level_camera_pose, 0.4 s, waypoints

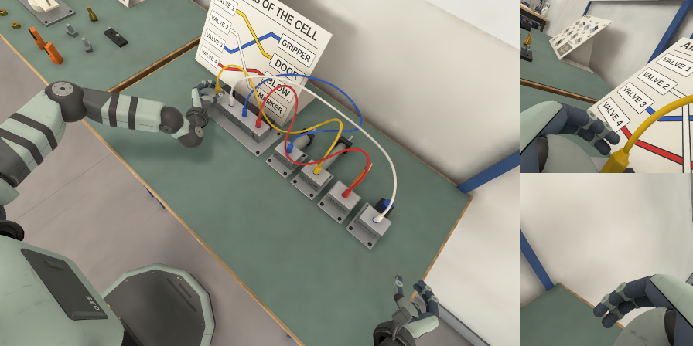R 335 570 53, 19 43 88, 95 13 -27, 30, tips 12 18 104, 20 61 105, 5 61 105, -8 34 56. L -89 664 626, 70 20 69, 70 1 -71, 30, tips 13 -18 104, 20 -61 106, 5 -61 105, -8 -34 55. Base. Camera 738, 6 89 45, 100 -7 0
R584642263519543588595513473030t500500500i500500500m500500500r500500500 L478666406570520569570501429030t500500500i500500500m500500500r500500500 B500500500

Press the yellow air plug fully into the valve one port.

R584642263519543588595513473031i499500500m500501500r500500499 L478666406570519569570500429027t500498500i500502500m500501500
